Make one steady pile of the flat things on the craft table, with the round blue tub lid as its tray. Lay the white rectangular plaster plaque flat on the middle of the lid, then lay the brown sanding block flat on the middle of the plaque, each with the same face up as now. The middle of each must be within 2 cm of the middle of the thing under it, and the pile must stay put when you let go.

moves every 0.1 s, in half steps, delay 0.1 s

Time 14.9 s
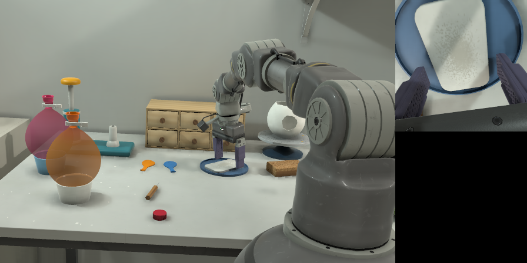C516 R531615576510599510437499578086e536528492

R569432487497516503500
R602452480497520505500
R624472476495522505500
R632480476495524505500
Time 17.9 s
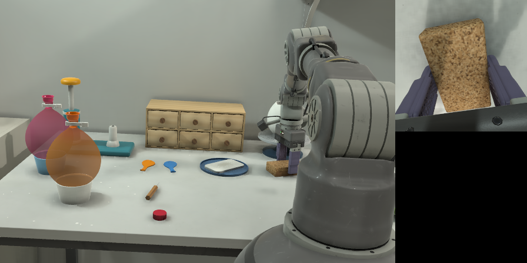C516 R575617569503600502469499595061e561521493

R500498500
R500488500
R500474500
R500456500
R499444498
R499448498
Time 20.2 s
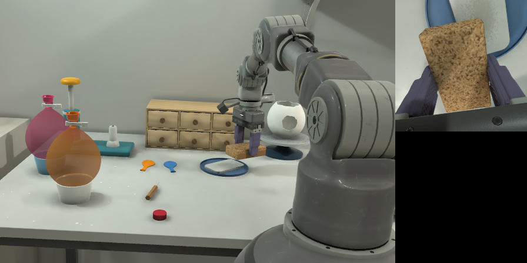C516 R540605571502600503446498584061e544516491

R437532505501484502500
R463542502
R480542501
R492536500
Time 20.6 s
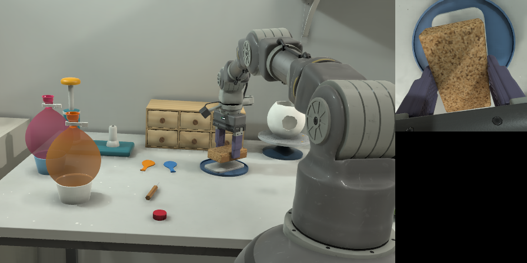C516 R528610572502600503437499578061e539523491

R498526501
hold
hold
hold
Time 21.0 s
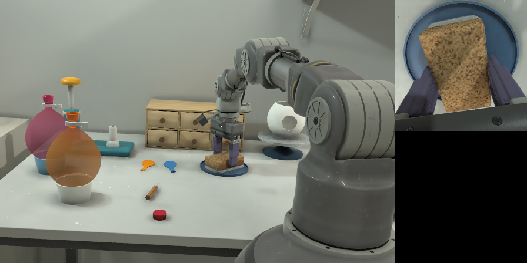C516 R527615572501600503437498578061e538527492

R500500500500500500525
hold
hold
hold
hold
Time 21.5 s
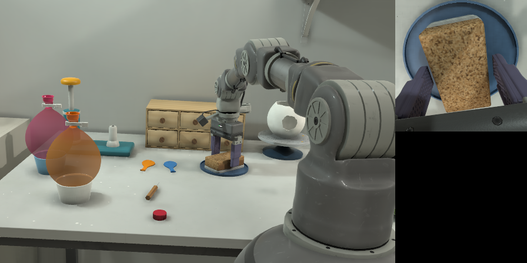C516 R527615573501600503437498578086e538527492

hold
R499496498
R499482498
R499462496
R495432495
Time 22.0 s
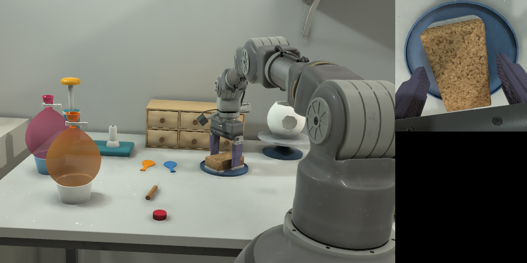C516 R527614572501600503437498578086e538527492

R489410491
R481402484
R478408481
R478430481
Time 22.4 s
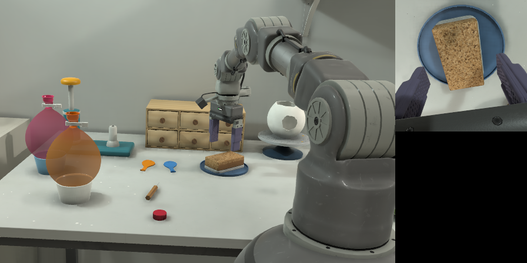C516 R525600571501600504437498578086e538516490

R484450486
R489472491
hold
hold
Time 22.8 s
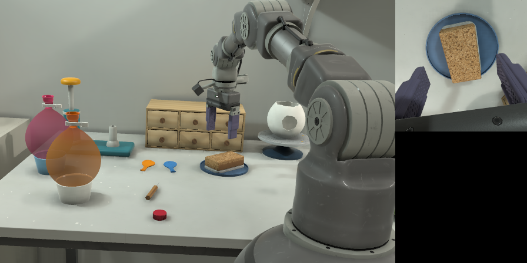C516 R522591569501600504437498578086e536508487

hold
hold
hold
hold
